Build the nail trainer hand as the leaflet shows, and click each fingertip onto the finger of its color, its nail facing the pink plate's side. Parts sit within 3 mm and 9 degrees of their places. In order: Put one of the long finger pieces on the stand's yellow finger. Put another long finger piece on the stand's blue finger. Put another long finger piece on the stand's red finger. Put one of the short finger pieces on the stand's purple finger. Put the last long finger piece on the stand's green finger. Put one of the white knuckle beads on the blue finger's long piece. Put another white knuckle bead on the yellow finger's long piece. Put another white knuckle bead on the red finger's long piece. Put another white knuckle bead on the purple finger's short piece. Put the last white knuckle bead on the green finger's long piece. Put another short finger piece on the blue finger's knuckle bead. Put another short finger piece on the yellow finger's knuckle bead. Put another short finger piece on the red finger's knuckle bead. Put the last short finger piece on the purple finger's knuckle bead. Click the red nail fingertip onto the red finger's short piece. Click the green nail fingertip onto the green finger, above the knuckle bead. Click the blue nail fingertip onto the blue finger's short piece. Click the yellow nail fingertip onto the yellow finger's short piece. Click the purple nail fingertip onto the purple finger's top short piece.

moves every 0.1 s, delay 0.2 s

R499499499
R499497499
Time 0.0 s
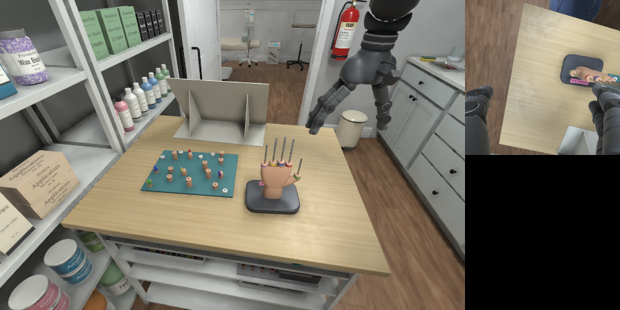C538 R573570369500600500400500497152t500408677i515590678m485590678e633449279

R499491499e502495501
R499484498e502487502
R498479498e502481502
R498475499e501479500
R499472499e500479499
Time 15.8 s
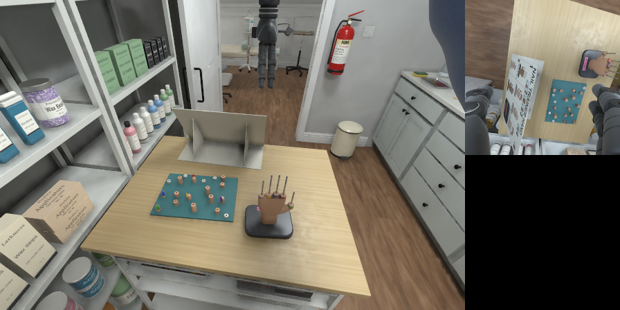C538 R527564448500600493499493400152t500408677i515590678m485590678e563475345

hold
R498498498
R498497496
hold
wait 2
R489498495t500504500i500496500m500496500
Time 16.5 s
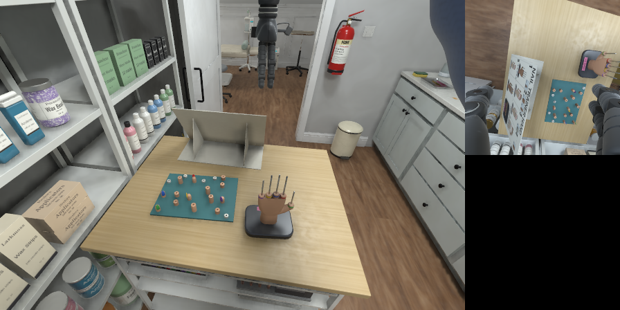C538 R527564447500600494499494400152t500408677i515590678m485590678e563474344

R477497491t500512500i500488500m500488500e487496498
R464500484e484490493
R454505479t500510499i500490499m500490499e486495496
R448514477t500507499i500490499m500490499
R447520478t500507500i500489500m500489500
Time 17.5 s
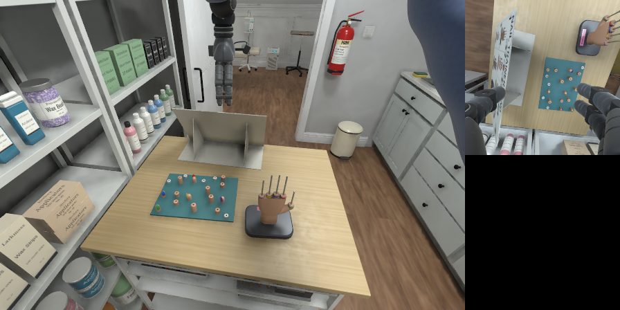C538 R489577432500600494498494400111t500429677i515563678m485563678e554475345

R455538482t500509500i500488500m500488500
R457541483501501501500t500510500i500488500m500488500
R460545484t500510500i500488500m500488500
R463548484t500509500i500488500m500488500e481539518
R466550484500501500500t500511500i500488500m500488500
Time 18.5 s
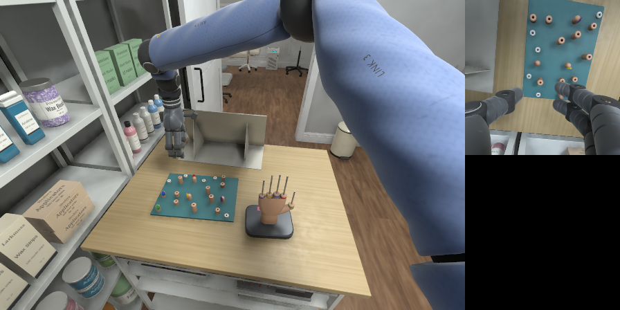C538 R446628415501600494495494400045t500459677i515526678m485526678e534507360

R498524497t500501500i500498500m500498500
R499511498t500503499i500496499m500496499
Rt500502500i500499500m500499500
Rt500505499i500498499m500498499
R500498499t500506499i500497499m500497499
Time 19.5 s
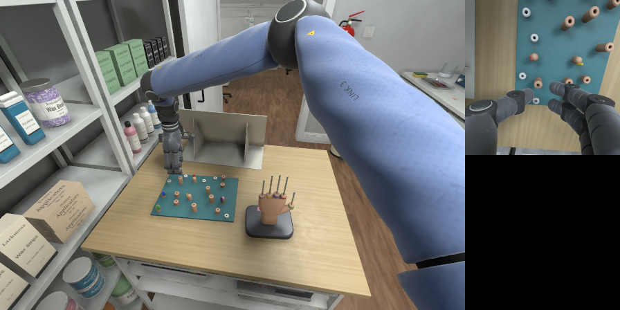C538 R443646413500600494494494400022t500475676i515520677m485520677e531519363

Rt500501500i500501500m500501500
Rt500500501
hold
R499503501
R498512506
R498518506
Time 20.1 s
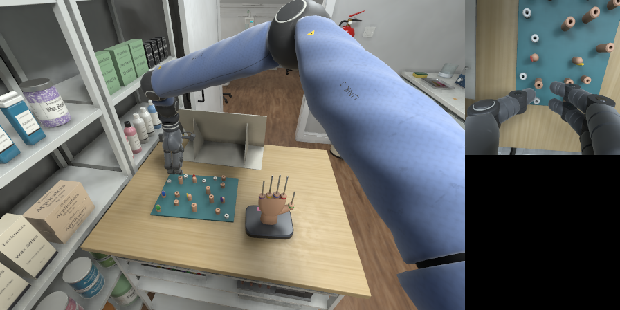C538 R443646414499600494494494400021t500477677i515521678m485521678e531519363

R499518503
R500516500
R500516498
R500515498
R500511498
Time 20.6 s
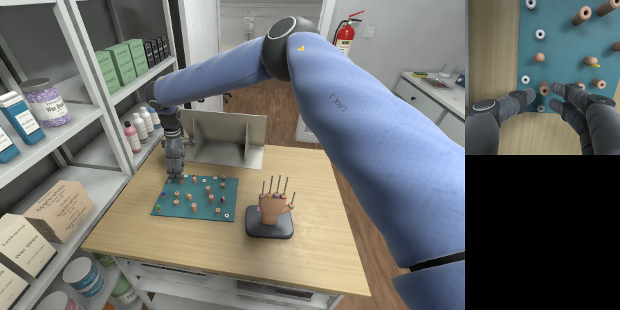C538 R442656416500600494494494400021t500477677i515521678m485521678e529525364

R499506499
hold
hold
hold
R500497498t500506500i500495500m500495500
R500495498
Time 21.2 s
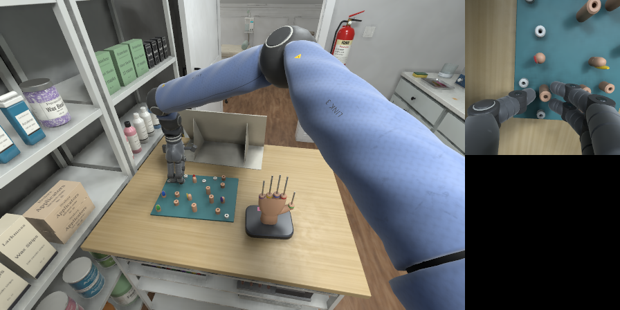C538 R442660416500600494494494400021t500477677i515521678m485521678e528529365

Rt500506500i500495500m500495500
Rt500504500i500495500m500495500
R499499499t500503499i500498500m500498500
Rt500506498i500496499m500496499
Rt500506497
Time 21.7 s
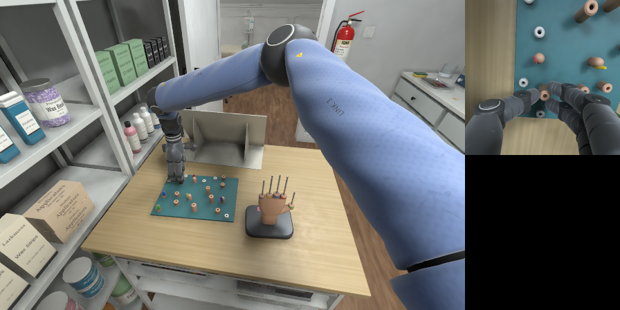C538 R442659416499600494494494400009t500484677i515515678m485515678e529528365

Rt500506498i500495498m500496498
Rm500496498
R500497499
R499489499
R500480499
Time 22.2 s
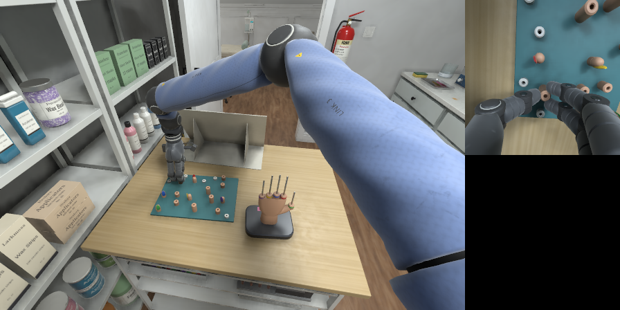C538 R442659416500600494494494400006t500486676i515515678m485514677e528528365

R505475496
R511473493e512480497
R523469488
R533465482t500506498i500495498m500496499
R540462478
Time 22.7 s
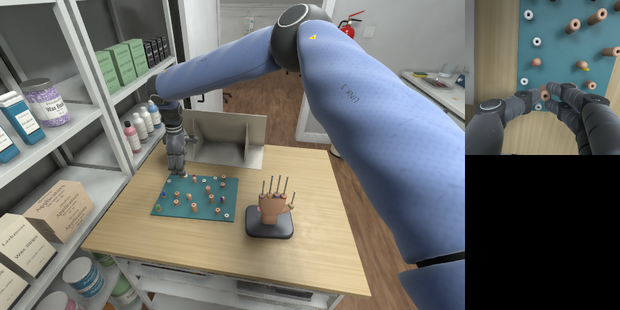C538 R446648414499600495494495400006t500486676i515515678m485514677e533520364

R542460475i500494498m500495499
R543461475t500507497m500495498
R544462475t500506497e547473488
R545464473i500495498e547473485
R545467471t500505498m500496499e548476483
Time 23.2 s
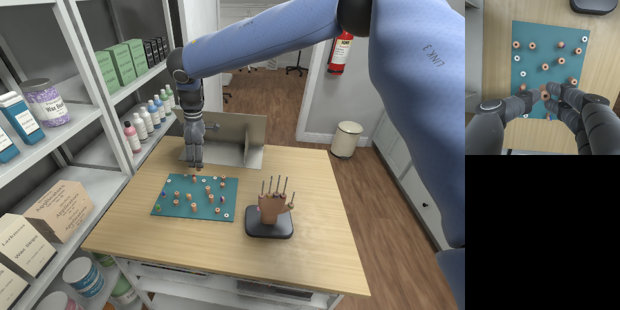C538 R469627402499600496494496400005t500486676i515514678m485514678e559503361

R545468471t500506498i500494498e548480482
R545468472m500495498e547481480
R546468473e547482477
R547469473e547484475
R548472473e547487473
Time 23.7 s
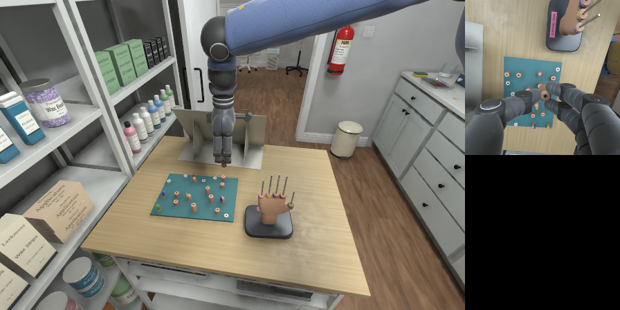C538 R494609387499600496494496400005t500486676i515514678m485514678e588489350

R548476474e547489472
R546481474e545493472
R542485475e540496474
R532491480e530500481
R519496487e519502489
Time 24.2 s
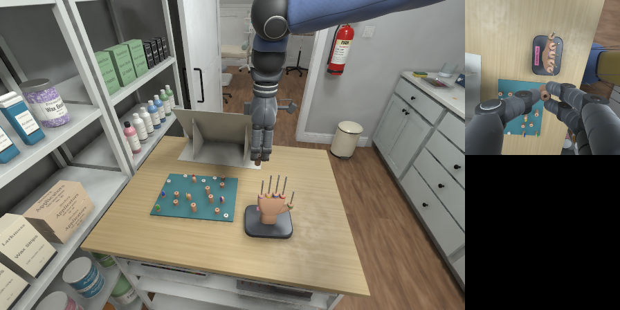C538 R521596373499600495494495400005t500486676i515514678m485513677e615481334

R508499494t500506498i500495498m500496499e509502496
Rt500505498i500496499m500497499
R499499498499500499500t500504499i500497499m500498500
R499499498m500498499
R499499498t500503499
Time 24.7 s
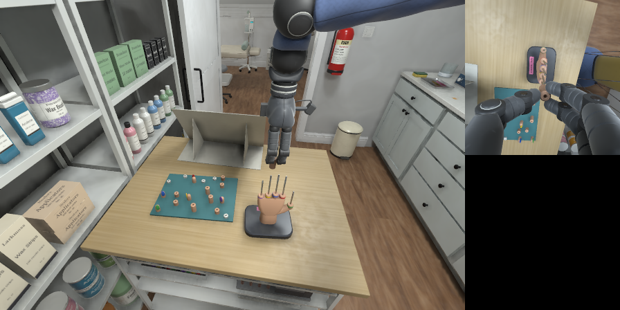C538 R528595368499600494494494400005t500486676i515514678m485514678e625481328

R499504497499500499500i500497499
R498509497498500498500
R498511498t500503499i500498499m500498500
R499511499
R500510499
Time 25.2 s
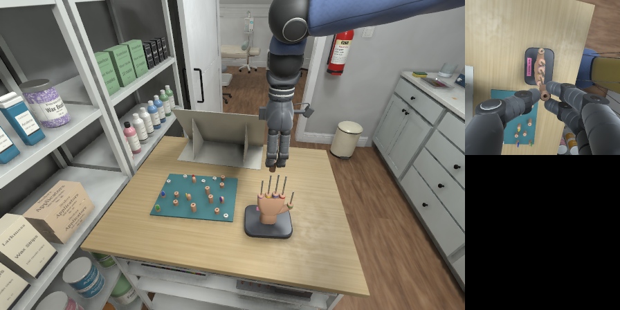C538 R528598368501600492494492400006t500486677i515514678m485514678e623481329

R500511499t500502499m500498499
R499516499
R499522499e500513508
R499525499e500513508
R499525498t500504499i500497499m500497499e501515509
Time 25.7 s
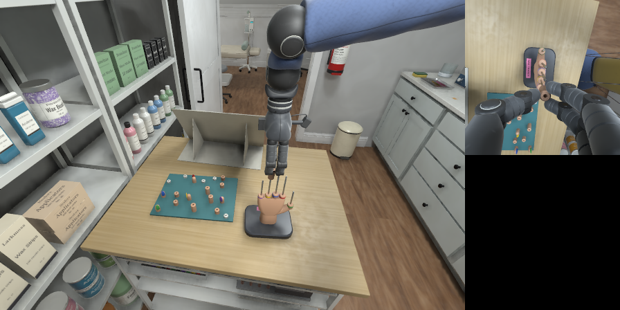C538 R528606368501600492494492400006t500485677i515515678m485514678e623486333

R500525499t500505498i500495498m500496498e501516510
R500523499t500506497i500494498m500495498e501516509
R500517499e502513506
R500510499m500494498e502509504
R500503498500500500500t500506498e502505502
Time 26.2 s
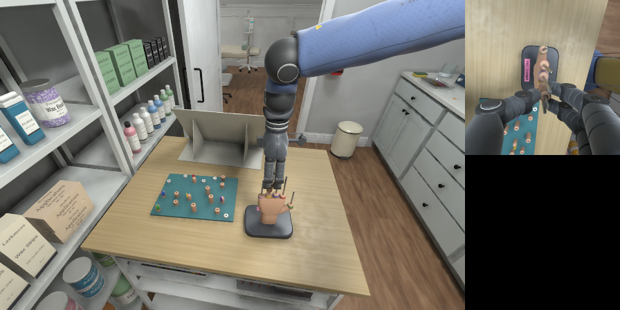C538 R529620368501600492494492401005t500486676i515514677m485514678e622492338

Ri500494498e502503501
R500500499
hold
Rt500505498i500496499m500496499
Rt500502500i500499500m500499500
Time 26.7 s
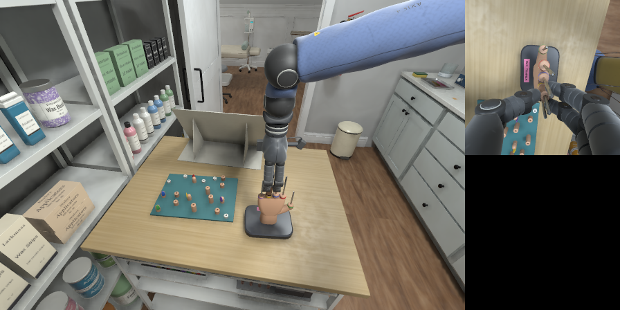C538 R529622368501600491494492401005t500486676i515514677m485514678e622495339

Rt500499500i500501500m500501500
Rt500498500i500502500m500502500
Rt500496500i500503500m500503500
Rt500496500i500504500m500504500
Rt500491500i500508500m500508500
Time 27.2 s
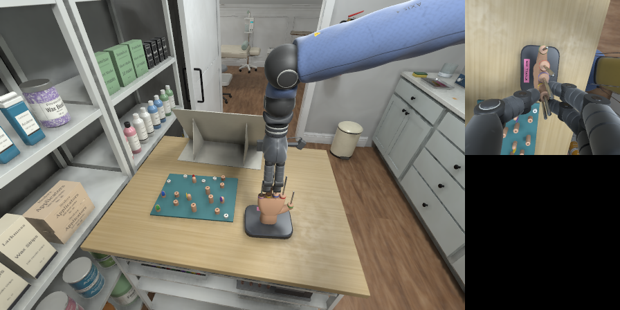C538 R529622368501600492494492401009t500484677i515516678m485516678e622495339

Rt500493500i500506501m500509500
R498498499i500504500m500505500
Rm500501500
R499497499i500501500
R499488498
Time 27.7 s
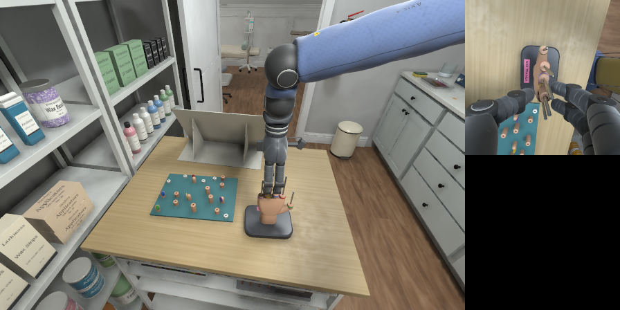C538 R529622368501600492494492401026t500475677i515523678m485525678e622495339

R499477498m500499500
R499468499e503484488
R498465500e501482488
R491470503e494486494
R481479507e485491503
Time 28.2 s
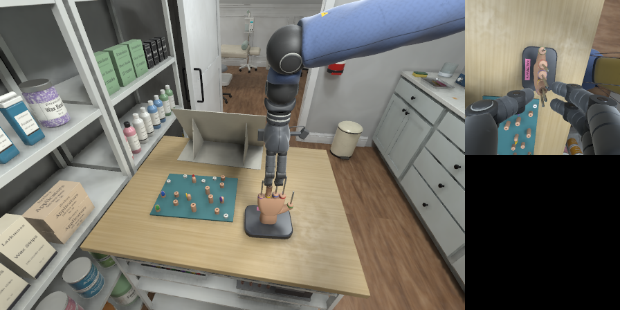C538 R529611367501600492494492400026t500475677i515523678m485524678e622490335

R465490514e470496515
R452499521500501500500e457500524
R446512523501501500500e452508528
R446523522e452516530
R450535519502501501500e456524530
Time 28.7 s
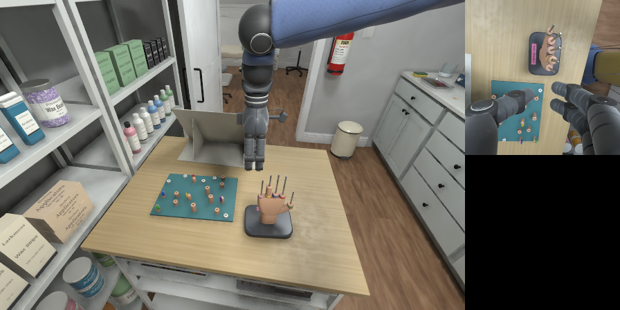C538 R512605376501600491493491401026t500475677i515523678m485524678e609484340

R456544517e461531529
R463552515502501502500e466538528
R468555512e470539525
R475555508502501501500e476538521
R482551506e481537517
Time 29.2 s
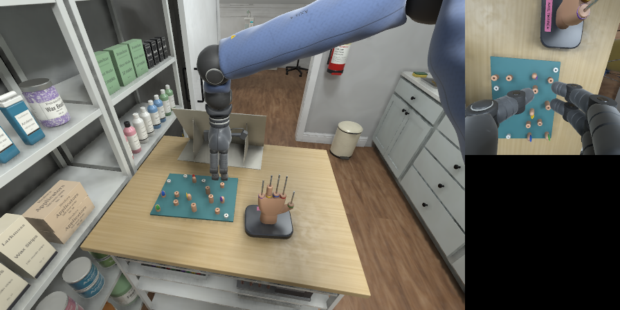C538 R488628386500600492492492401026t500475677i515523678m485524678e584497355

R488538504e488529512
R492524502
R496511500
hold
hold
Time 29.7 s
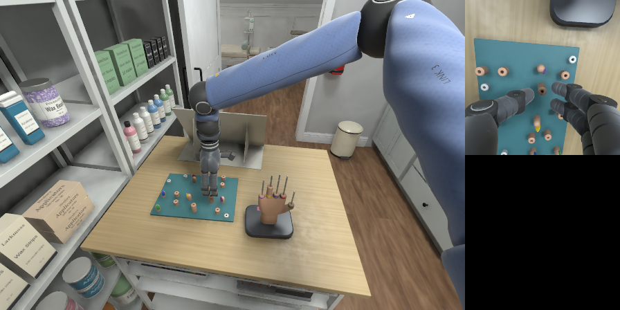C538 R480650389500600493491493401026t500475677i515523678m485524678e573513363

hold
R499509499
R499519498
R499521499
R499516499
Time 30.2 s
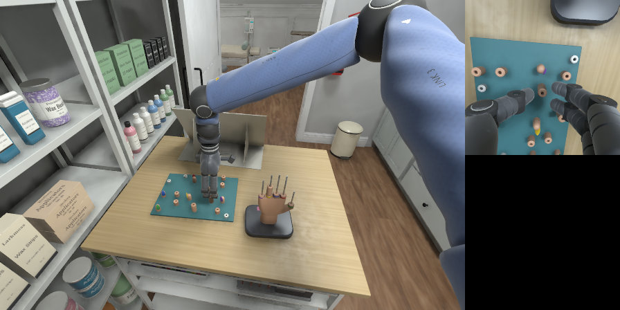C538 R480653389500600494491494401026t500475677i515523678m485524678e572515364

R499511499
R499507499
hold
hold
R499499499
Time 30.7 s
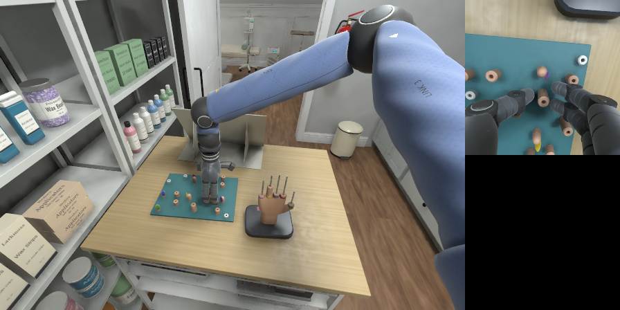C538 R480661389500600494491494401026t500475677i515523678m485524678e571521366

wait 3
Rt500505500i500495500m500495500
hold
Rt500505500i500495500m500495500
Rt500505500i500495500m500495500
Rt500505500i500495500m500495500
Rt500503499i500498499m500498499
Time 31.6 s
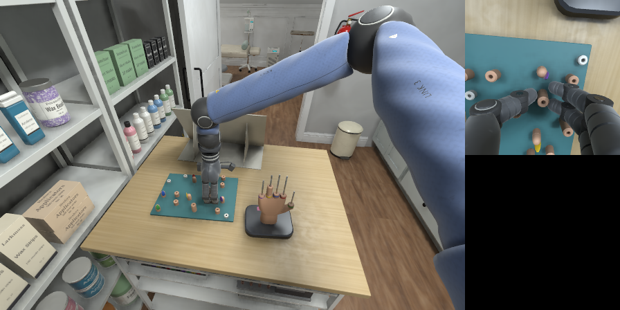C538 R480661389500600494491494401016t500480677i515518678m485519678e571521366

Rt500505498i500497499m500496499
Rt500507497i500496498m500494497
R499494498
R499485498t500506498i500496499m500492498e502489497
R502476498m500492498
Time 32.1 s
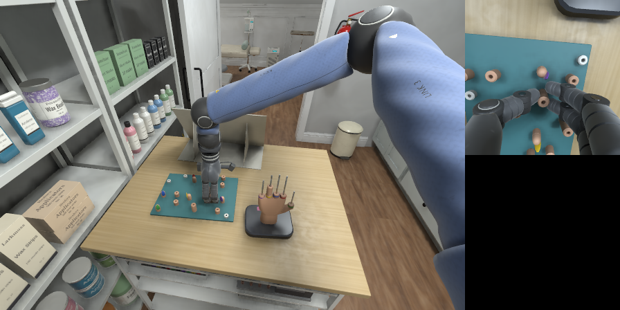C538 R480661389500600494491494401008t500485676i515513677m485517678e571521366

R505470497
R512466493m500491497
R521460491500501500500
R528455488e533472484
R533452485e536469480
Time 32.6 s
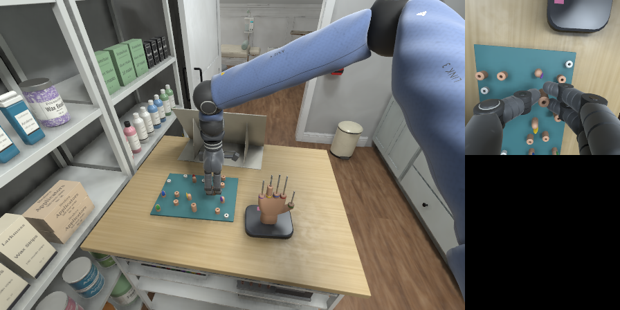C538 R484646387499600495491494401006t500485676i515510676m485517678e577512362

R535452484499501500500e538470477
R536453485
R537454485499501499500
R539455485499501499500
R541457484499501499500e540478469
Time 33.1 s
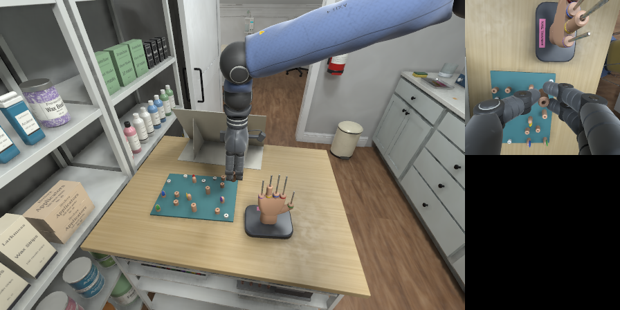C538 R503620380498600495489495401006t500485676i515510676m485517678e598495350

R541459482499501499500e539479467
R540465482499501499500e537485468
R537472483e535491471
R532481485e529496476
R524489489e521499483
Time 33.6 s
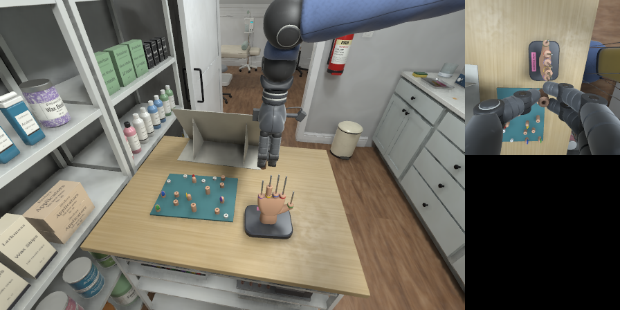C538 R526599371498600495487495401006t500485676i515510676m485517678e621484332

R515495493
hold
hold
hold
hold
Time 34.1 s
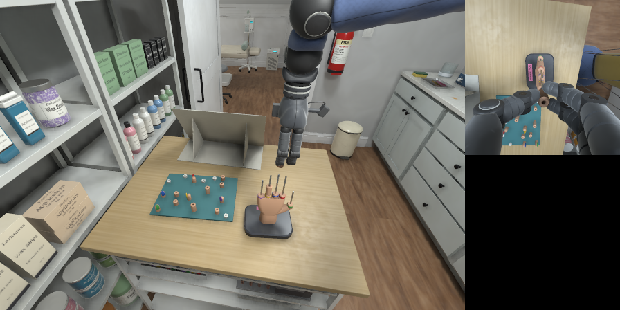C538 R535595367499600494487494401006t500485676i515510676m485517678e631482324

R501511498498500501500
R501523498496500502500
R500521499
R499513499
R499514498e503508504
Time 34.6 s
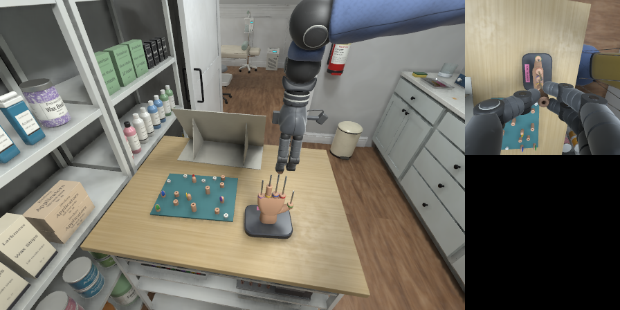C538 R536602367497599490487490401006t500485676i515510676m485517678e632486326

R500520497e503511506
R500524498e503514508
R500525499e502515508
R500525499
R499523499i500496499m500490497
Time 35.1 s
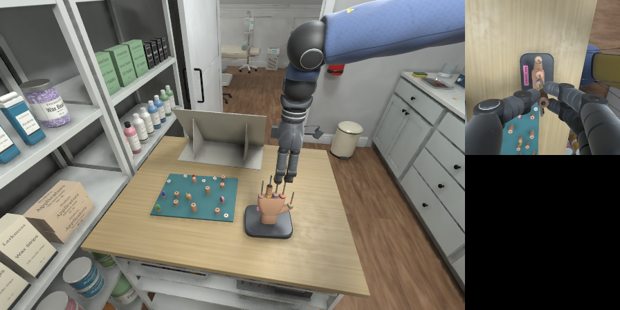C538 R536613367497599490487490401007t500485676i515512677m485517678e632491330

R499517499
R500511499
R500504499
Rt500504499m500491497
Rm500492497
